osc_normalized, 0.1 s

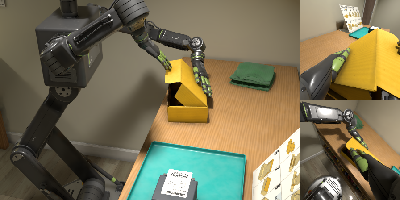R 292 98 1041, -32 10 -94, 91 29 -28, 30, tips 56 104 74, 27 143 97, 5 153 102, -18 145 98, -40 123 85. L 483 147 904, -45 -44 -78, -70 71 1, 29, tips 56 -104 75, 26 -143 98, 4 -153 102, -17 -142 102, -40 -121 88. Base. Camera 529 -1366 1732, -13 85 -50, 99 14 -2

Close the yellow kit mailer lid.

[-0.006, -0.003, -0.023, 0.004, -0.012, 0.002, 0.39, 0.000, 0.000, 0.000, 0.000, 0.000, 0.000, 0.000, 0.000, 0.000, 0.000, 0.000, 0.000, 0.000, 0.000, 0.000, 0.000, 0.000, 0.000, 0.000, 0.000, 0.000, 0.42, 0.000, 0.000, 0.000, 0.001, -0.003, -0.006, 0.000, 0.000, 0.000, 0.000, 0.000, 0.000, 0.000, 0.000, 0.000, 0.000, 0.000, 0.000]
